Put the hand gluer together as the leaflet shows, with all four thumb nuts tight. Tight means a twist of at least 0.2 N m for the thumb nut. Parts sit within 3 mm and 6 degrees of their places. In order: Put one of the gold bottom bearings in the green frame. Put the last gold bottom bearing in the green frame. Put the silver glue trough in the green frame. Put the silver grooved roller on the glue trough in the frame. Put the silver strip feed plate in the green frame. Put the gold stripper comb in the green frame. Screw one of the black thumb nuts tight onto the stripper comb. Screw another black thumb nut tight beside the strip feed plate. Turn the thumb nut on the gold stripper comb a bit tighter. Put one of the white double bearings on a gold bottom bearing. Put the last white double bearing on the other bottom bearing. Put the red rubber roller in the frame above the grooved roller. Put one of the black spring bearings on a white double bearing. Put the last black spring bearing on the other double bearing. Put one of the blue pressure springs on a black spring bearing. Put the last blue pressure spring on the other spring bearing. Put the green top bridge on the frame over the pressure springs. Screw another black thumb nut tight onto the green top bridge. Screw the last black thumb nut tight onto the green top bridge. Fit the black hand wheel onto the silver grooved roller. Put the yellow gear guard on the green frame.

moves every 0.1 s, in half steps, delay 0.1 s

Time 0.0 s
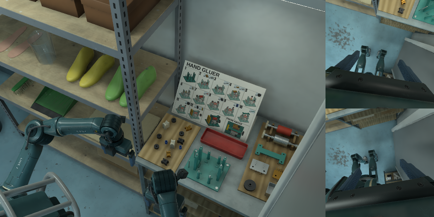C552 R498761345501600495590497456110e506736280 L453778411497600500587502450110e381748418

hold
R505500511502500499500 L493500500500502500500
R513500528506498498500 L483502500500504500500e481492504
R519502550509498496500 L469502498500506500500e465486506
R526504570512496493500 L455502496500508500500e450480507
R531506579515496494500 L449502495500510500500e445478506
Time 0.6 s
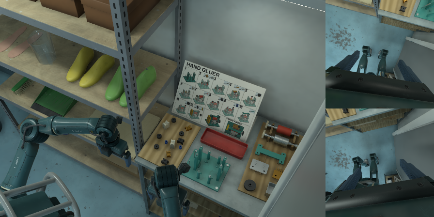C552 R502761355504600502591497458110e506734285 L447778410497600500584502446110e374745420

R534506584517496493500 L446502495500510500500
R534506584517496493500 L446502495500510500500
R535506581517496493500 L448502496498510501500e451500511
R537506582517496493500e511502546 L446504495498510501500
R537506582517496493500e517512550 L447504492500510500500
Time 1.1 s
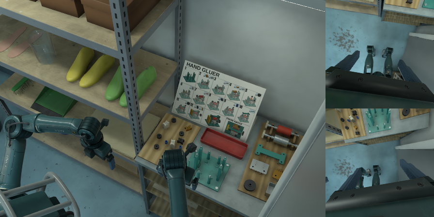C552 R512763378510598516592497461110e507732297 L432779409498600500579502439110e359744422

R536506583517496493500e519516553 L448504493500510500500
R536506583517496493500e518518551 L448504493500510503500
R536504583517496493500e516518553 L448502493500510503500
R534504584517496493500e513520555 L448502496500510500500
R533504582517496493500 L448500496500510500500
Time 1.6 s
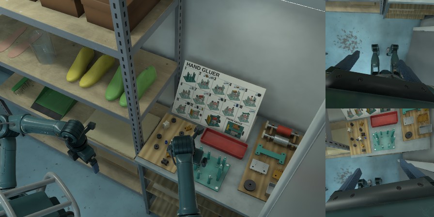C552 R521765400515594531593497464110e511736312 L418780407498600501573502431110e346746424

R533504582517496493500e506520552 L448500493498510501500
R533502582517496493500e506524555 L448502493498510501500
R533502582517496493500 L449504495500510500500
R529502573515498494500 L455502496500508500500
R523502555511498495500 L468502496501506502500
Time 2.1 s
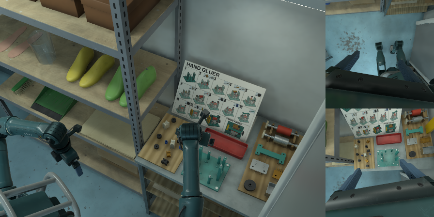C552 R530766422519588544594496467110e511741327 L405781405498600501566502425110e334750424

R515502534508498497500 L480500497
R508500514 L492500499498502501500
hold
L500500500
hold
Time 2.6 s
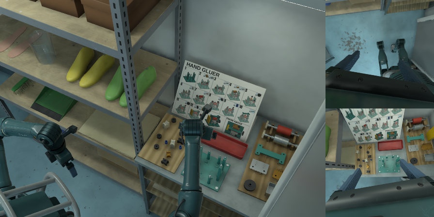C552 R532766427520586547594496467110e510742330 L402781405497600500565502424110e332751424

R493502490497500500500 L496500498
R481506477494500502500 L489500498
R468512456490500503500 L480500497
R458518439485498503500e514496458 L475500496
R451518429482498506500 L471500494
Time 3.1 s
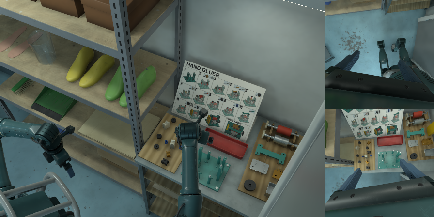C552 R526769418518589541595495468110e512740323 L398781404497600500565502424110e329752424

R450518428482498506500 L471500494
R448520429480498507500 L470500492
R448520429480498507500 L470500492
R448520429480496507500e507504465 L471500494
R448520429481496509500 L471500494e471504487
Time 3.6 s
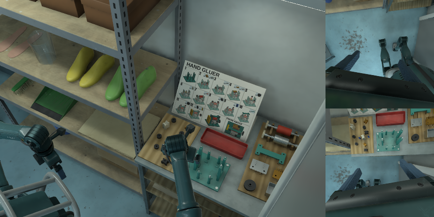C552 R512774398513596525596495471110e514740312 L390781402497600501565502424110e321754422

R449518431481498509500 L471500494
R448516429480498507500 L470500492
R447516427480498507500 L470500492
R447520427480498507500 L470500492
R448520426480498507500 L470498492
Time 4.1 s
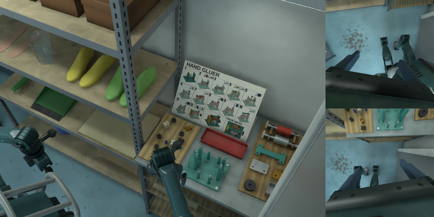C552 R498778379506599509596496474110e514740304 L382781400497600500565502424110e314756419

R450518425480498507500 L471500494
R456514433482498506500e506508481 L476500495
R466510450486498505500 L482500496
R480506470492498503500 L489500498
R492502489 L494500499
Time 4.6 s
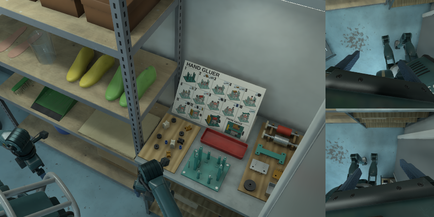C552 R488781364503600496597497476110e515742299 L376781399497600500565502424110e309758417

R499500498498500501500
hold
hold
R500496500 L500496500
R500486500e500484500 L500486500e499484498
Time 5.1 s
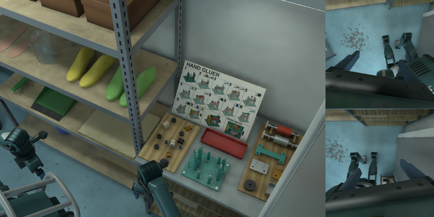C552 R488781364502600496597497476110e515741299 L376781399497600500565502424110e309758417

R500472500e500468500 L500472500e499468498
R499460498e500458500 L500460500e499458498
R500450500e498456501 L500450500e503454500
R500446500e497454502 L500446500e503452500
R500454500e498456501 L500454500e502456499
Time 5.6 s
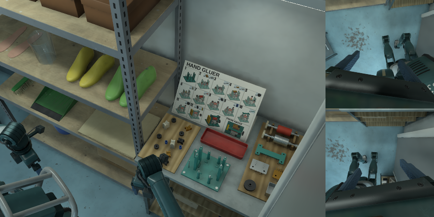C552 R488770364502600496597497476110e515731299 L376769399497600500565502424110e309747417

R500460500e500458500 L500460500e500460500
R500462500e500460500 L500462500e500460500
R500460500e500460500 L500462500e500460500
R500458500e500460500 L500460500e500460500
R500460500e500460500 L500458500e500460500
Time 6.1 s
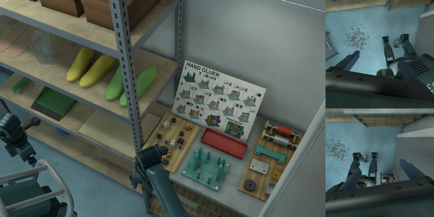C552 R488758364502600496597497476110e515720299 L376758399497600500565502424110e309736417

R500460500e500460500 L500458500e500458500
R500462500e501460502 L500460500e500460500
R500466500e501460502 L500468500e498462501
R500480500e503470500 L500480500e496472501
R500492500
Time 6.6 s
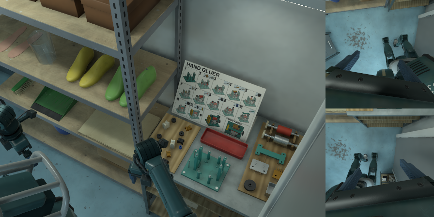C552 R488749364502600496597497476110e515709299 L376749399497600500565502424110e309726417

hold
hold
hold
hold
R500500500 B502500501
B510501504
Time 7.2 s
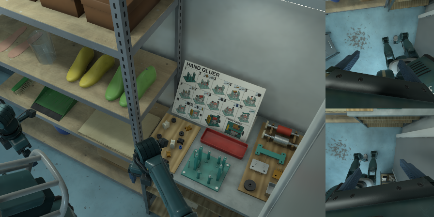C552 R488749364502600496597497476110e515709299 L376748399497600500565502424110e309726417

B523503509
B538505514
B550507518
B557508521
B558508522
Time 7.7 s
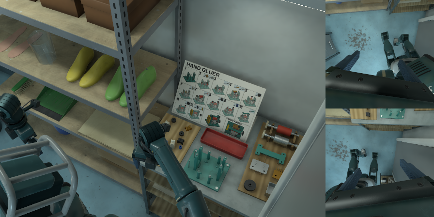C552 R492749385502600496598497481110e523709326 L378748415497600500568502427110e311726432

B556508522
B551508520
B541506516
B528504510
B513502505
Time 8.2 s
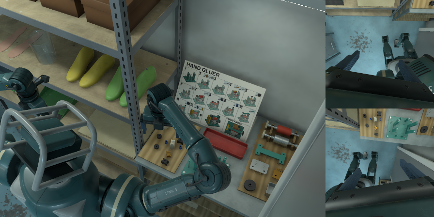C552 R496749419502600496599497488110e531709358 L380749440497600500573502432110e312726450

hold
B499499500
B501500501
B504500501
B505501501
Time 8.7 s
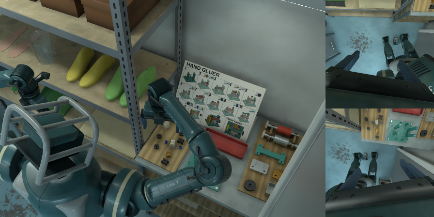C552 R496749420502600496599497488110e531709360 L380748441497600500574502432110e311726451

B505501502
B506501503
B507500502
B507501502
B508501503
